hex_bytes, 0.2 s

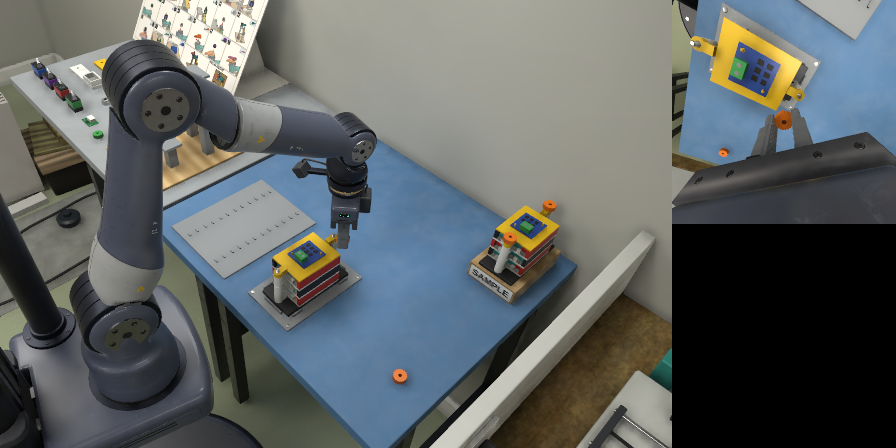R 46 756 744, 1 100 0, 5 0 100, 22. Base. Camera 878, 3 70 72, 100 -4 0

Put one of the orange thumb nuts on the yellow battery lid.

8958E77C07EC803477FCD800800800
